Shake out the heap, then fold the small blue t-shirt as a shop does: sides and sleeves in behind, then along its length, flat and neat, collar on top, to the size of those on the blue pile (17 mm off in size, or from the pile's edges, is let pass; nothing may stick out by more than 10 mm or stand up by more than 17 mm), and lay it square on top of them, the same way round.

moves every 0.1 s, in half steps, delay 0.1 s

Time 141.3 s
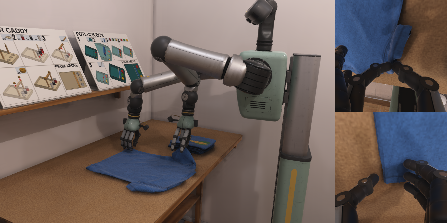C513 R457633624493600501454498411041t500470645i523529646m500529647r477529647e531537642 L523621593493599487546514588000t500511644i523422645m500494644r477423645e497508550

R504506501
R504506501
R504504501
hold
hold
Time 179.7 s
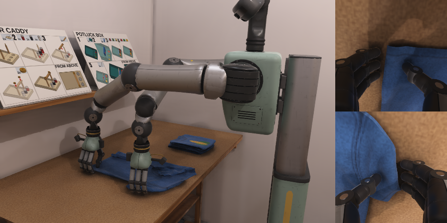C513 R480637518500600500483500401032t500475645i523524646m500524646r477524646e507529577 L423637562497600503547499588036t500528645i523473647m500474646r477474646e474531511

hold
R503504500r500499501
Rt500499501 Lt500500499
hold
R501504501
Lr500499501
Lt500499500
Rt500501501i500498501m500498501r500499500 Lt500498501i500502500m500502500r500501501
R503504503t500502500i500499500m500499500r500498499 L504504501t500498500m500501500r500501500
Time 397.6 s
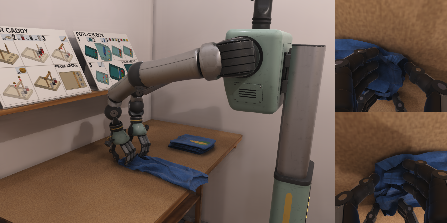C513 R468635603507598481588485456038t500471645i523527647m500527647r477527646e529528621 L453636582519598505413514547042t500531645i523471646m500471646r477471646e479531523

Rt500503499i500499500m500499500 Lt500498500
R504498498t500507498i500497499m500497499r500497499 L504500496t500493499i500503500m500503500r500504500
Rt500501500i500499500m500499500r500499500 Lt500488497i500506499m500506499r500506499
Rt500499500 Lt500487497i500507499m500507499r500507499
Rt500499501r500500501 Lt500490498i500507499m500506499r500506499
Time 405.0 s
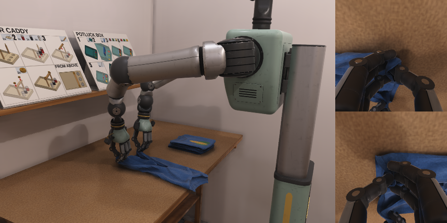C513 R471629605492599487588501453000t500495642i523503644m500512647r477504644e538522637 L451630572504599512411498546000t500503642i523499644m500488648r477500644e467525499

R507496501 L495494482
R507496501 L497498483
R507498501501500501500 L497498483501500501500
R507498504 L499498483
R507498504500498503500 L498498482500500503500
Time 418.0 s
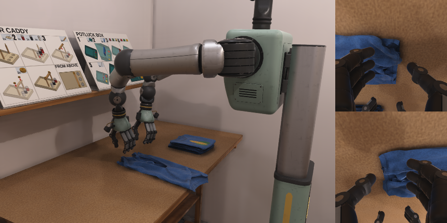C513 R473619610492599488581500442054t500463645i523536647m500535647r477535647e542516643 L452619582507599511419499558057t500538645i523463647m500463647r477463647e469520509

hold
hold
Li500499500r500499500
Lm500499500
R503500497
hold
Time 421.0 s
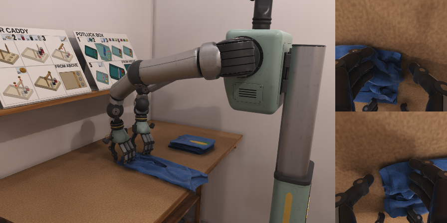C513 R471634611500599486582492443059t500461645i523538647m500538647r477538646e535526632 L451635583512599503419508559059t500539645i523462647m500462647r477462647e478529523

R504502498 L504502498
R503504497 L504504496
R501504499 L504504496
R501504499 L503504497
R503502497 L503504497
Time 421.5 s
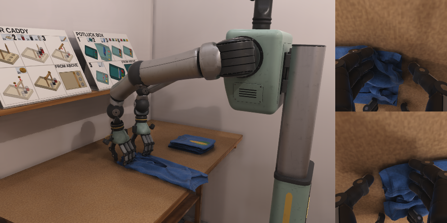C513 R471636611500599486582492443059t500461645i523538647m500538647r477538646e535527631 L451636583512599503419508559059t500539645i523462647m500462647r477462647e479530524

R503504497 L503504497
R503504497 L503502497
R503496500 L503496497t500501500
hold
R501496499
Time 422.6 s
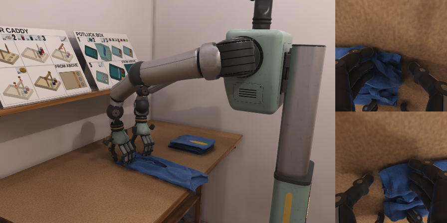C513 R471636611500599486582492443060t500461645i523538647m500538647r477538646e535527631 L451636583512599503419508559059t500539645i523462647m500462647r477462647e479531524

R504506496 L504504496500502500500
R504506496499500499500
R504504496 L505502494
hold
Rt500501501
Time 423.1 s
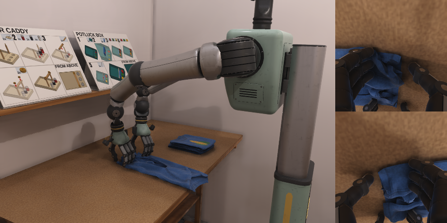C513 R471637611500599486581492442059t500461644i523538647m500538647r477537646e535528630 L451637583511599504420507559059t500539645i523463647m500463647r477463647e479531524

R504502496
R505502494t500504500i500498500m500498500r500498500 L505504494t500495500i500503500m500503500r500503500
Rt500508499i500496500m500496500r500496500 L507502493497500497500t500491499i500505499m500505499r500504499
R508502494498500496500t500513498i500493499m500493499r500494499 L508502491t500486498i500507499m500507499r500507499
R510502493r500494499 L508502491t500488498
Rt500513498i500493499m500493499r500493499 L508502491498500496500t500488498i500506499m500506499r500507499
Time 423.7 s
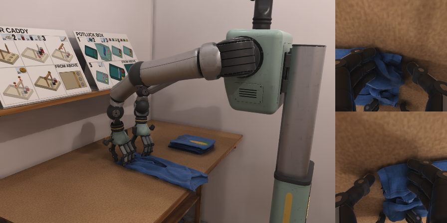C513 R471637610501599486581491442052t500465644i523534646m500534647r477534646e534528630 L451637582512599503420508559050t500534644i523467646m500467646r477467646e479531524

R508500494497500497500i500494500m500494500r500494500 L508500491t500492499i500506500m500506500r500506500
Rt500509499i500494500m500494500r500494500 L510500493t500504502i500500501m500500501r500500501
R506500497t500507499i500494500m500494500r500494500 L508500494t500504502
R506500497t500504500 L508502494499500499500t500499501i500501500m500501500r500501500
R506502497t500501501 Lt500495499i500503499m500504499r500503499
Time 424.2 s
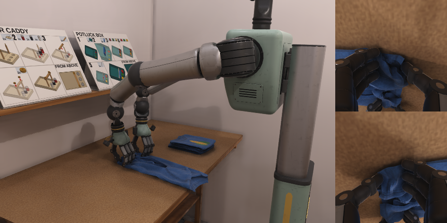C513 R472637609502599485581489442029t500479642i523525646m500525646r477525646e534528630 L452637581513599502420509559037t500526644i523472646m500471647r477472646e479531523

Rt500499501 Lt500496500m500503500r500503500
R503504497t500498502r500499501 L507502496t500497500i500501500m500501500r500501500
Rt500497502i500500501 Lt500499500
R504504498499498499500
R504504498m500499501 L504502496
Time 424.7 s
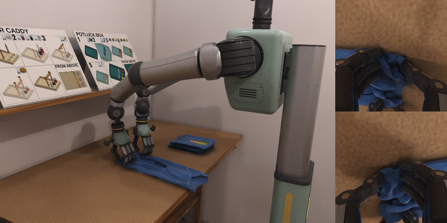C513 R472637609502599485581490442025t500481643i523523646m500523646r477523646e535528630 L453637581513599502420509559033t500525644i523474646m500474646r477474646e479531523

Lt500500501
Ri500499500 Li500499500m500499500r500499500
Lt500501501
Rt500500501i500498500m500498500r500498500 L505502494t500497500i500501500m500501500r500501500
R504502498500500497500t500501500i500497499m500497499r500497499 L505502494498500496500t500492498i500504499m500504499r500504499
R506502497498500496500t500505499i500496499m500495499r500495499 L507502493497500494500t500485495i500508498m500508498r500508498
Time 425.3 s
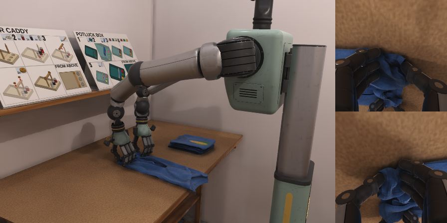C513 R472637609502599485581489443024t500480643i523522646m500522647r477522646e535528630 L453637581513599502420509559034t500525644i523473646m500473646r477473646e479531523

Rt500506499i500495499m500495499r500495499 L510502493496500496500t500480493i500510498m500510498r500510498
R507502496497500497500t500510497i500494499m500494499r500494499 L508500494497500497500t500484494i500509498m500509498r500509498
R508502494497500494500i500495499m500495499r500495499 L508498494498500496500t500489496i500508499m500508499r500508499
R507500496t500508498i500495499m500495499r500495499 L507498493498500496500t500492498i500507499m500507499r500507499
R506498497497500497500t500503500i500497500 L508502494497500497500t500497501i500504500m500505500r500504500
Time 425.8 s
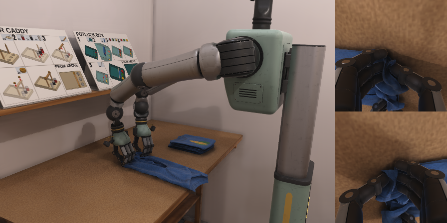C513 R473638609506598483581485443010t500488641i523515645m500515645r477515645e533529628 L454637580517599500420514559005t500507638i523485644m500484644r477485644e481532526

R506500497497500497500t500503500i500497500m500497500r500497500 L508502494497500497500t500503503i500500501m500502500r500500501
R507502496 L508500494497500497500t500506504i500498502m500501501r500498502
R507502496498500496500i500498500m500497500r500498500 L510502493498502496500t500502502i500500501m500503500r500500501
R507502496t500503500i500498500m500497500r500497500 L510502493t500501502i500500501m500502500r500500501
R507502496497500497500t500508497i500496499m500494498r500495498 L510502493497500497500t500497500i500501501m500503500r500502500
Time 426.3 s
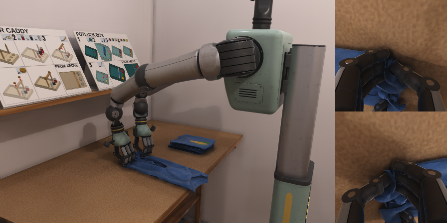C513 R474638608509598481580482444003t500491641i523510645m500512645r477511645e533529627 L455638580521598498422518559004t500508641i523488644m500487645r477487645e484533530

Rt500512495i500494498m500493497r500493498 Lt500494498i500503500m500504499r500504499
R506502497499498499500t500512495i500494498m500492497r500493498 L508500494499500499500t500492497i500504499m500506498r500505499
Rm500491497 Lt500490496i500505499m500508498r500506499
Rt500511495i500496499m500490497r500495498 L505502494t500489495i500506498m500509497r500506498
Rt500512494r500495498 Lt500488494i500506498m500510497r500505498
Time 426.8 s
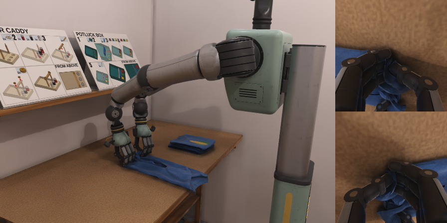C513 R474638608510597480581480445001t500494641i523505643m500512645r477507644e532530626 L455638579522598496422520559002t500506641i523491644m500487646r477491644e486534532

R504504498m500489496 Lt500488494i500506498m500511496r500505498
Rr500495498 L504500496
Rm500488496 Li500505499m500512496
R504502498
L504502496t500488494
Li500504499
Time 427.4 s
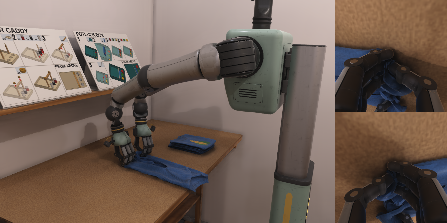C513 R474638608510597479581480445000t500495641i523503643m500513646r477506644e532530626 L455638579522597496422520559001t500504641i523494644m500486646r477495643e486534532

Lm500513496
L503500494
hold
L504502496r500503499
Lt500488494i500503499
Lm500514495
Lr500503499
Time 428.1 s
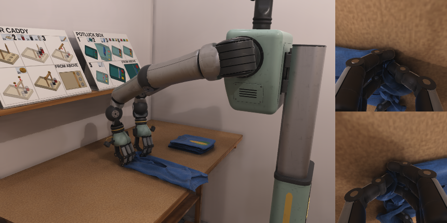C513 R474638608510597479581480445000t500495641i523503643m500513646r477506644e532530626 L455638579522597496422520559000t500503641i523497643m500485647r477496643e486534532

hold
Lm500515495r500504499
Lt500488493
hold
R506500497 L507500493i500502499
R508492494501502501500 L510492490
R510482493503502503500 L511482488501500501500i500501500
R512472493504500504500t500509496m500489497r500497499 L514470488503500503500
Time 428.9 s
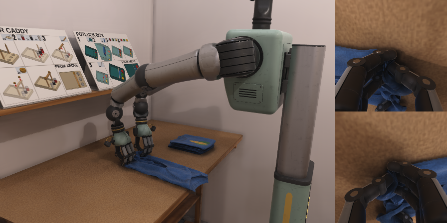C513 R475637607510597480581480444000t500495641i523503643m500513646r477505644e533529627 L456637579522598496422520559000t500503641i523499642m500485647r477497643e484533530

R514466491504500504500t500503499i500503502m500492498r500500501 L515464487503498506500t500492496i500497501m500513496r500499500
R514466491504502504500t500500501i500504502m500493498r500502501 L514464485504498507500t500498500i500495503m500510498r500496502
R512466490503502506500t500501500i500503502m500493498r500501501 L514466488506500505500i500495502
R512466490503500506500t500502500i500501501 L514466491504500504500t500497499r500498501
R515468490503500503500t500503499m500493498r500499500 L514468491504500504500t500495498i500499500
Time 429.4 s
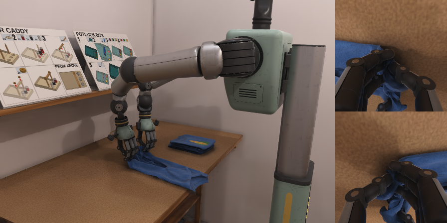C513 R478628605505599484581486443001t500494642i523506645m500513647r477507645e537524635 L459628576517599500421513559001t500505643i523495645m500486648r477495645e473526515

R515468490503500503500i500499500m500492498 L514468491504498504500r500501500
R517470488503500506500r500498500 L515470490503498503500i500501500e488476481
R518470487503500506500m500492497 L517472485502500504500
R518472490503502503500t500504499i500499500 L519472485502500504500
R518474490503502503500 L519474485503500503500m500510496
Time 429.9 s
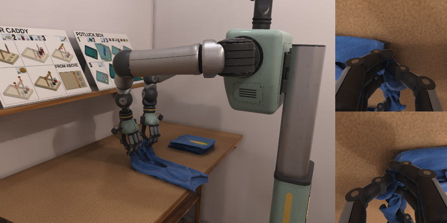C513 R482620602501599487581492442000t500494642i523505645m500512648r477506645e541519641 L463620574512599503420508559001t500505643i523495645m500486648r477495645e469520506

R515478487503500503500m500492497r500498499 L515478487503500503500
R512484490i500499500 L512484490
R508490494501500501500t500505498m500491497 L508490494501500501500
hold
hold
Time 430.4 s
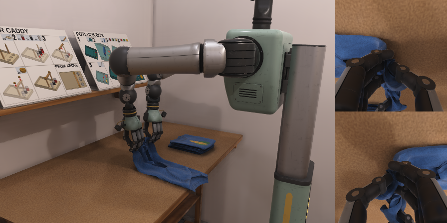C513 R485616600499599489581494442000t500495643i523504645m500512648r477505645e543516644 L466616571510599505419505559001t500505643i523495644m500486648r477495645e467518500

L501498499
hold
R507496496 L505494494
R512488493500500503500 L511488491501498501500
R519480488502500504500 L518482487502498504500
R526476481503500506500 L526476484503500506500
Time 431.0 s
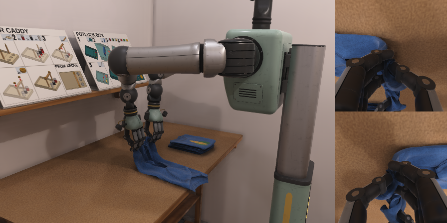C513 R486615599498599489581495442000t500495643i523504645m500512648r477505645e544516645 L467615570510599506419504558001t500505643i523495644m500486648r477495645e466517498

R529478478504502504500 L530476479504500504500
R529480478 L530480479503500503500
R523484481501500501500 L526486481
R519490485 L519492485
R514494491 L512496490500500500500
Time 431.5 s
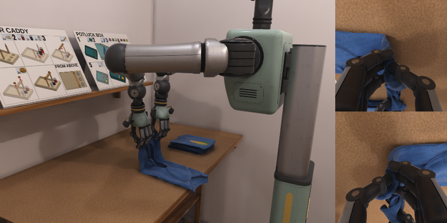C513 R493610594495599491581499441000t500494643i523504645m500512648r477505645e547514647 L474610566507599508419501559001t500505643i523495644m500486648r477495645e465515491

hold
hold
hold
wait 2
L501498501
hold
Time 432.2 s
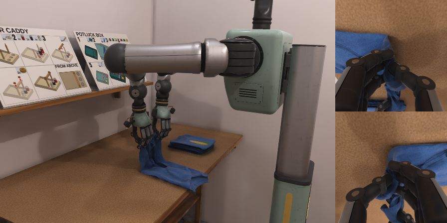C513 R494609594495599491581499441000t500494643i523504645m500512648r477505645e547513647 L475610565507599508419501559001t500505643i523495644m500486648r477495645e465515490

hold
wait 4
B498500500
B489502500
R504498498 B474504500
B460506499
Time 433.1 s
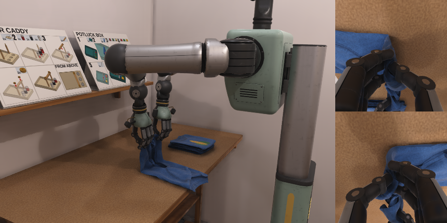C513 R494610593495599491581499441000t500494643i523504645m500512648r477505645e548513646 L475610565507599508419501559001t500505643i523495644m500486648r477495645e466515489

B450507499
B447507500
R501498499501500501500 B450507500
L497504503500500500500 B459506500
B472504500
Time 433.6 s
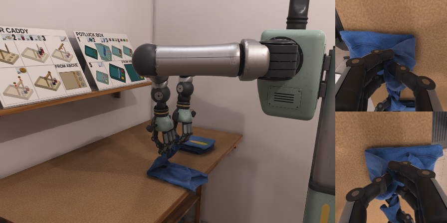C513 R519609576494599492581500441000t500494643i523504645m500512648r477505645e569513632 L500609547506599508419500559001t500505643i523495644m500486648r477495645e487515474

hold
hold
L496502504
hold
hold
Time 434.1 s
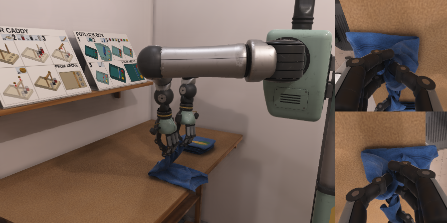C513 R521610574495600492581499441000t500494643i523504645m500512648r477505645e575513627 L502610546507599508419501559001t500505643i523495644m500486648r477495645e492515471

hold
hold
hold
hold
hold
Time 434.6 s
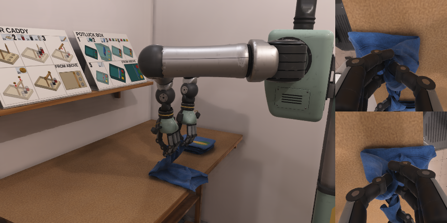C513 R522609574494600492581500441000t500494643i523504645m500512648r477505645e575513627 L503610545506599508419500559001t500505643i523495644m500486648r477495645e492515470

hold
R508500494 L510500493
R515506490 L515504490
R521512487499500499500 L518512487499500499500
R524516487497498497500 L519516485
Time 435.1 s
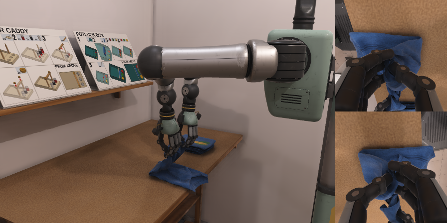C513 R524611572495600492581499441000t500494643i523504645m500512648r477505645e575514627 L504611544506599508419500559001t500505643i523495644m500486648r477495645e492516469

R524518487 L521518487499500499500
R525520485499500499500 L522520485499500499500
R522520485497500497500 L519520485499500499500
R522520485 L518520487497500497500
R519522485 L518522487
